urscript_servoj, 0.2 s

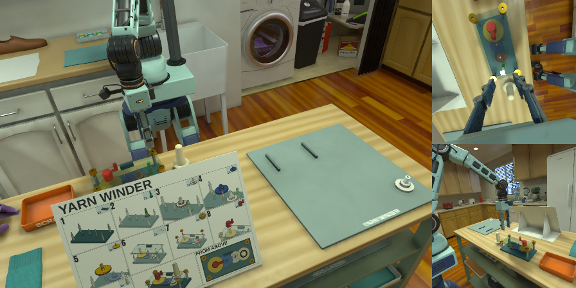R joints -3 18 -21 112 9 52 64, 450 -106 175, 0 1 -100, -100 -8 0, 50. Torso joints 380. Base. Camera 1272 -154 740, -75 25 -61, 36 93 -6
servoj([-0.0571, 0.3212, -0.3609, 1.9470, 0.1497, 0.9002, 1.1106])
rq_move(163)
set_torso([0.380])
set_base([0.000, 0.000, 0.0000])

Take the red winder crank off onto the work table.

servoj([0.0483, 0.3719, -0.3801, 1.8750, 0.1704, 0.9275, 0.9838])
set_base([0.000, 0.000, 0.0001])
